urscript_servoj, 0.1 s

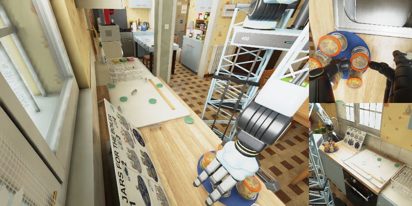R joints -12 69 -19 87 37 31 13, 777 -21 90, 0 0 -100, 75 -66 0, 47, tips 0 -37 159, 30 99 175, 0 33 160, -30 103 174. Torso joints 874. Camera 1113 -154 589, -75 -34 -57, -43 90 2
servoj([-0.2041, 1.2018, -0.3381, 1.5181, 0.6457, 0.5397, 0.2286])
rq_move(177)
set_thumb([0.000, -0.037, 0.159])
set_index([0.030, 0.099, 0.175])
set_middle([0.000, 0.033, 0.160])
set_ring([-0.030, 0.103, 0.174])
set_torso([0.874])

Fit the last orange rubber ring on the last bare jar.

servoj([-0.2003, 1.2136, -0.3331, 1.5105, 0.6475, 0.5332, 0.2275])
rq_move(202)
set_thumb([0.000, -0.034, 0.158])
set_middle([0.000, 0.027, 0.157])
set_ring([-0.030, 0.107, 0.172])
